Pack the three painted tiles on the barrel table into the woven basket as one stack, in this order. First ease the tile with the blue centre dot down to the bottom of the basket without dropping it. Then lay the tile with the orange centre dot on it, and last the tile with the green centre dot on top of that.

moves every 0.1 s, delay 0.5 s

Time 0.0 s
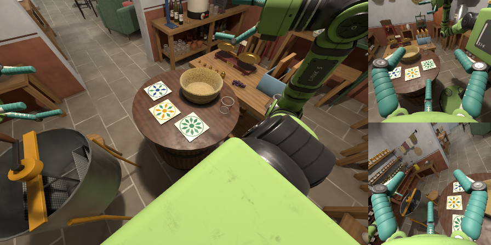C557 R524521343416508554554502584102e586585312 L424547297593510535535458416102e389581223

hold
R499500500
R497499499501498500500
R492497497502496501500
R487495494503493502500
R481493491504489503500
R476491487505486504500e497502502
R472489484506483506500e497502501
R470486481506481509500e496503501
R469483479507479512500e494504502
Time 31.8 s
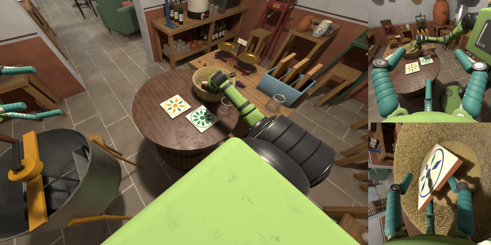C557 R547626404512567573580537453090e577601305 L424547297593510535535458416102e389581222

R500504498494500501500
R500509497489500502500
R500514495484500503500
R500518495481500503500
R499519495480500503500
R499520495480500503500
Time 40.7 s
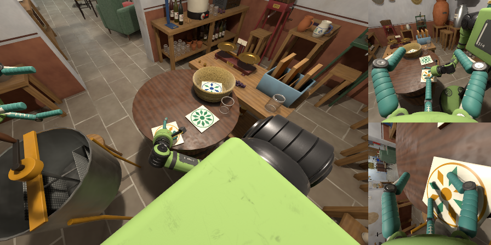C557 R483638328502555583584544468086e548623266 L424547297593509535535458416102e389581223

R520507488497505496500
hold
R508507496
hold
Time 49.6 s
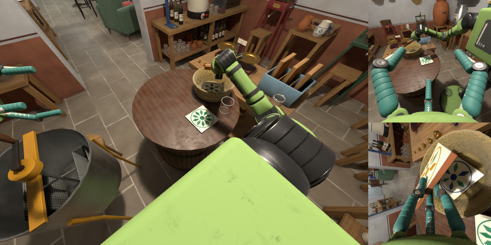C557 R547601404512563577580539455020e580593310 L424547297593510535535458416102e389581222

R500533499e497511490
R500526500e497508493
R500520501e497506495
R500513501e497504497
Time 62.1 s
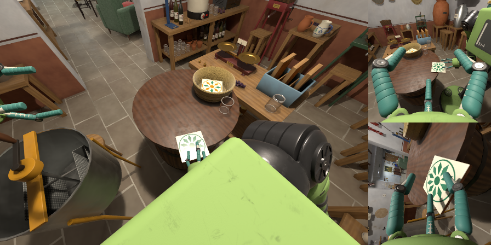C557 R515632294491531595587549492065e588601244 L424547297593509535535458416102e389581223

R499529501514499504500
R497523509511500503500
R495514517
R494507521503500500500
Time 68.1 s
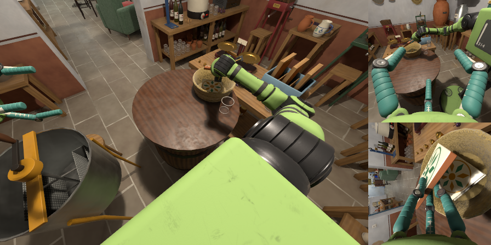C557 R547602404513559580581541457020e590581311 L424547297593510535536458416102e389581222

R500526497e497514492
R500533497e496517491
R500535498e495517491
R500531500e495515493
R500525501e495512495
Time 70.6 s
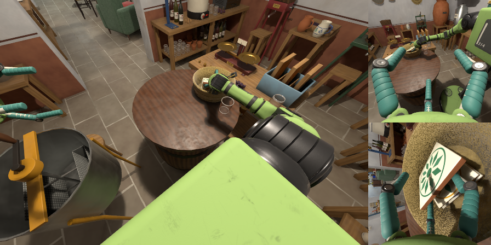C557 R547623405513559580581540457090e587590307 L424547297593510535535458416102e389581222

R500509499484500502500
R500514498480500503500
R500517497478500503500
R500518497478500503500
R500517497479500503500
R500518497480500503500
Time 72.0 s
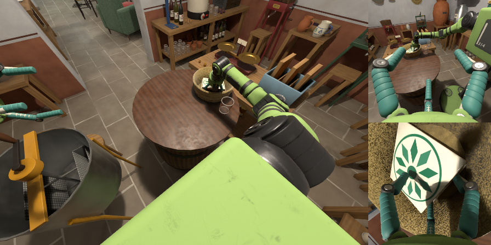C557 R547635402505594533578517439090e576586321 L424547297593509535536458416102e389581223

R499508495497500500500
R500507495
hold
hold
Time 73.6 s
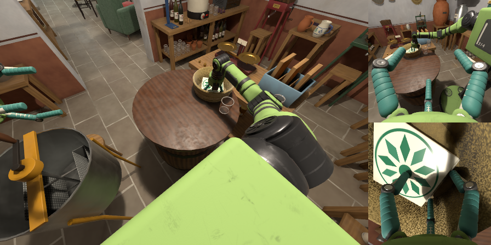C557 R546637399504597524578512438090e573585322 L424547297593510535535458416102e389581222

R499479499503500500500
R500470498507500499500
R500463497511500498500e518492493
R500457494516500497500e525491488
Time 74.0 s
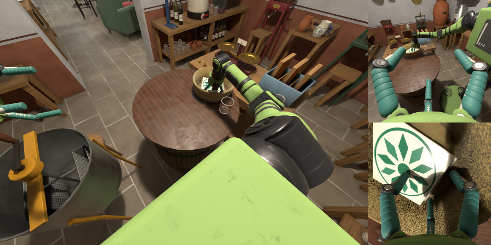C557 R546636398504597524578512438090e574585322 L424547297593510535535458416102e389581223

R499455490520500497500e528490484
R498457485522500497500
R497460480522500497500
R496464475522500497500
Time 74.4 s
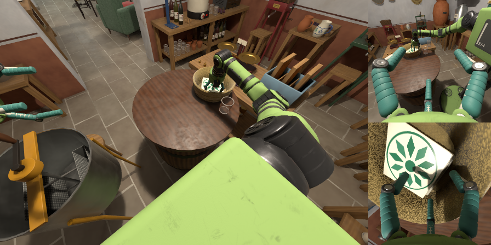C557 R546626397505595531578516439090e579582320 L424547297593510535535458416102e389581222

R495467472522500497500
R495470472520500497500
R497474475518500497500
R498480482513500498500
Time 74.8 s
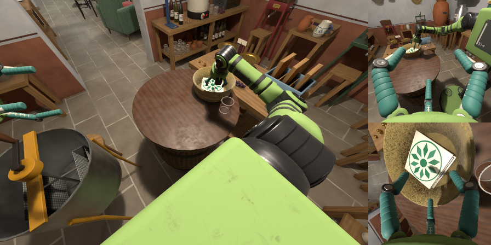C557 R545610392509582556579528446090e589579314 L424547297593510535535458416102e389581223

R499487488509500498500
R500493494
hold
hold
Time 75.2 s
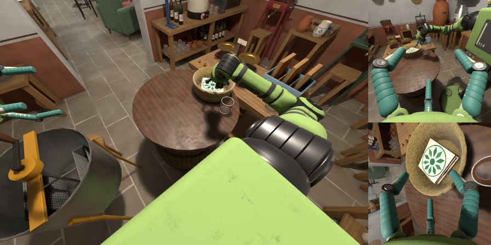C557 R544600383511568573580537453090e595580306 L424547297593509535535458416102e389581223

hold
hold
hold
hold
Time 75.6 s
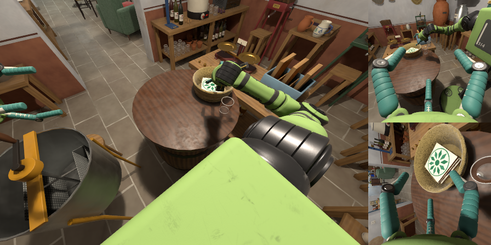C557 R544597380512562578581539456090e596581304 L424547297593510535535458416102e389581223

hold
hold
hold
hold
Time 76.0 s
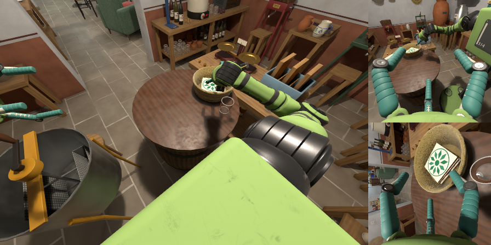C557 R544597380512562578581539456090e596581304 L424547297593510535535458416102e389581223

hold
hold
hold
hold
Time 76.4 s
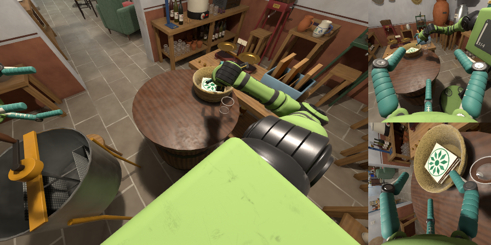C557 R544597380512562578581539456090e596581304 L424547297593510535535458416102e389581222

done
